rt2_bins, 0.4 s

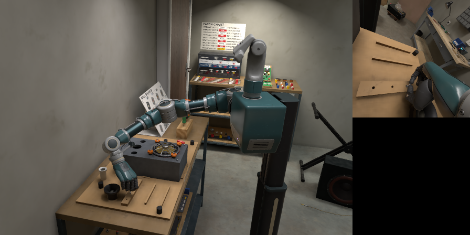R 567 11 45, 0 0 -100, -67 75 0, 0, tips 18 34 107, 19 53 109, 6 43 71, -10 41 63, -21 39 57. Base. Camera 469 1100 836, -9 -92 -37, -100 8 2

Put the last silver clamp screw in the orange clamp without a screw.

0 127 128 135 128 128 128 255 128 128 128 128 128 128 128 128 128 128 128 128 128 128 128 128 128 128
